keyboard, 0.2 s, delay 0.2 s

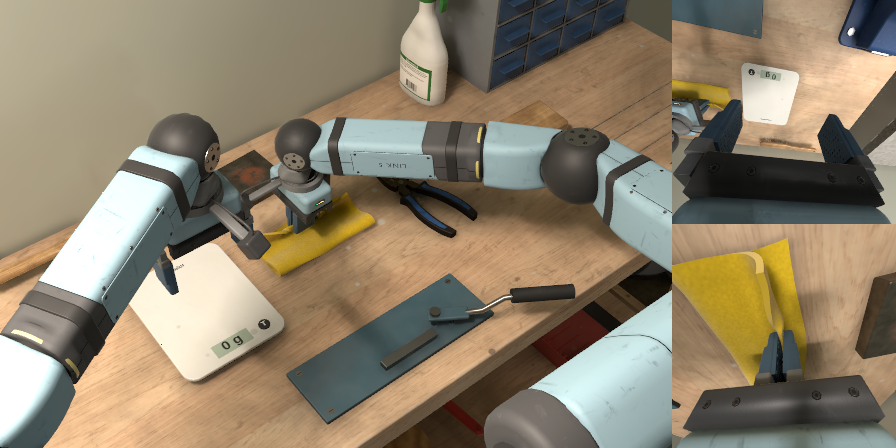R -78 1010 992, -5 100 7, -63 -8 77, 4. L -175 778 703, 0 100 0, -80 0 -60, 94. Camera 1035, -2 72 70, 100 2 0

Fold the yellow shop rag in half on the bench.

R> a1 z25
